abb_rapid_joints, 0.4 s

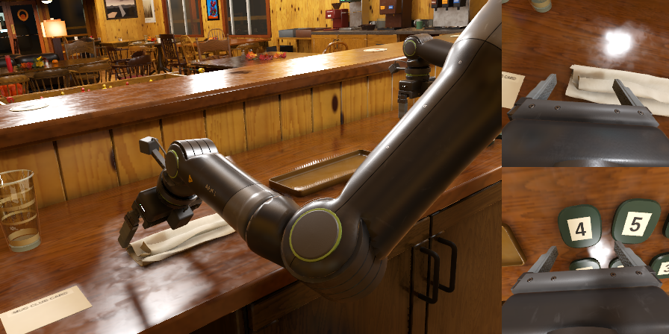R joints 55 25 45 21 -102 -5, 676 -369 77, 0 0 -100, 0 -100 0, 110. L joints 12 46 89 38 -58 11, 599 510 56, 68 10 -73, 13 -99 -1, 110. Torso joints 800. Camera -162 820 422, 78 -55 -31, -59 -80 -7
T_ROB_R: MoveAbsJ [54.5,24.8,45.5,20.6,-101.8,-4.6], vmax, fine, tool0;
T_ROB_R: g_MoveTo 110.0;
T_ROB_L: MoveAbsJ [12.2,46.2,88.7,38.0,-58.3,11.3], vmax, fine, tool0;
T_ROB_L: g_MoveTo 110.0;
Set_torso [800.2];

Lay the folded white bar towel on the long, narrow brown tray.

T_ROB_R: MoveAbsJ [54.5,24.8,45.6,20.6,-101.8,-4.6], vmax, fine, tool0;
T_ROB_L: MoveAbsJ [25.0,40.0,83.5,35.8,-81.4,5.6], vmax, fine, tool0;
